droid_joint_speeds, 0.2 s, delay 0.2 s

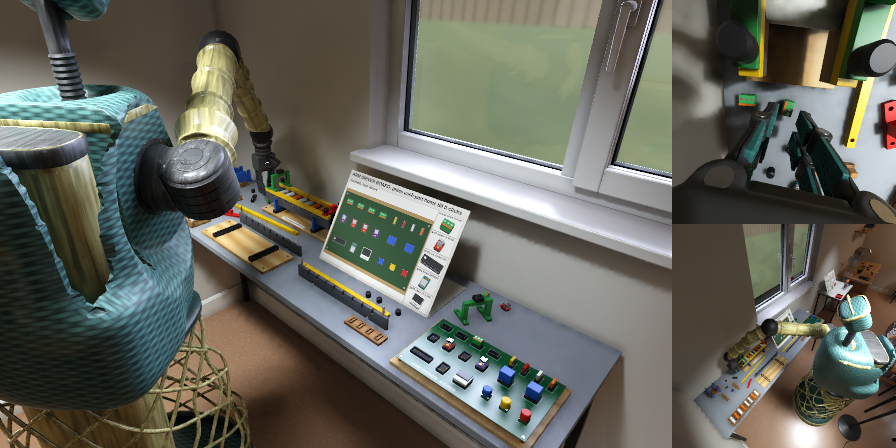R joints 115 -16 -3 72 14 -43 139, 891 -53 788, 0 0 -100, -69 72 0, 26. Torso joints 624. Base. Camera -705 -638 1515, 87 16 -47, 18 -98 -1

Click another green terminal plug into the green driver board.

[-0.02, 0.00, 0.00, 0.00, 0.00, 0.02, 0.00, 0.77, -0.001, 0.000, 0.000, 0.00]
